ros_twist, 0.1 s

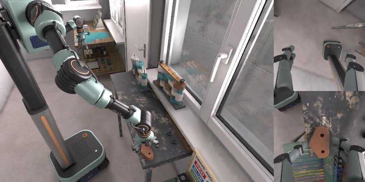R 220 -711 40, 12 1 -99, 91 -39 11, 67, tips 0 -43 145, 12 41 146, -12 42 147. L 424 325 177, 0 0 -100, 0 -100 0, 126, tips 0 75 145, 12 -74 147, -12 -74 147. Base. Camera -112 -1030 782, 51 59 -62, 76 -65 0

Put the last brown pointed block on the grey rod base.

right_twist: {linear: {x: 0.002, y: 0.004, z: -0.025}, angular: {x: 0.00, y: 0.00, z: 0.00}}
right_gripper: {position: 0.067}
right_thumb: {thumb_x: 0.000, thumb_y: 0.000, thumb_z: 0.000}
right_index: {index_x: 0.000, index_y: 0.000, index_z: 0.000}
right_middle: {middle_x: 0.000, middle_y: 0.000, middle_z: 0.000}
left_twist: {linear: {x: 0.000, y: 0.000, z: 0.000}, angular: {x: 0.00, y: 0.00, z: 0.00}}
left_gripper: {position: 0.126}
left_thumb: {thumb_x: 0.000, thumb_y: 0.000, thumb_z: 0.000}
left_index: {index_x: 0.000, index_y: 0.000, index_z: 0.000}
left_middle: {middle_x: 0.000, middle_y: 0.000, middle_z: 0.000}
cmd_vel: {linear: {x: 0.000, y: 0.000}, angular: {z: 0.00}}
